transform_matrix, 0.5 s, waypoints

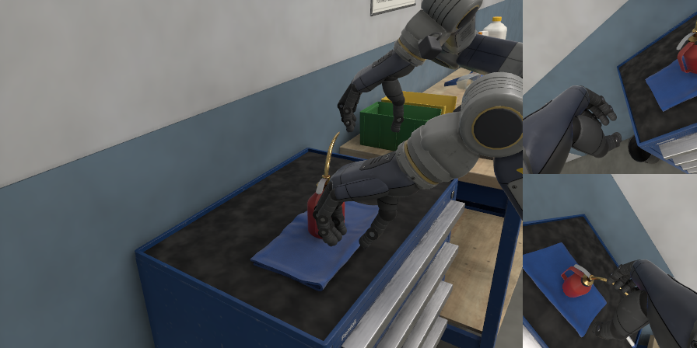R 418 -309 251, -6 -12 -99, 90 -44 0, 66, tips 15 6 124, 21 87 126, 4 87 125, -13 87 122, -27 89 109. L 542 -42 194, 13 -10 -99, -78 60 -17, 20, tips 15 -29 124, 21 -64 125, 4 -64 125, -13 -65 122, -28 -66 109. Camera 707 439 515, -9 -91 -41, -99 13 -6
right matrix: 0.431 0.900 -0.065 0.418 0.891 -0.436 -0.124 -0.309 -0.140 -0.004 -0.990 0.251; gripper: 0.066; thumb: 0.015 0.006 0.124; index: 0.021 0.087 0.126; middle: 0.004 0.087 0.125; ring: -0.013 0.087 0.122; little: -0.027 0.089 0.109
left matrix: -0.605 -0.785 0.134 0.542 -0.796 0.596 -0.104 -0.042 0.002 -0.169 -0.986 0.194; gripper: 0.020; thumb: 0.015 -0.029 0.124; index: 0.021 -0.064 0.125; middle: 0.004 -0.064 0.125; ring: -0.013 -0.065 0.122; little: -0.028 -0.066 0.109

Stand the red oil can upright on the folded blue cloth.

done
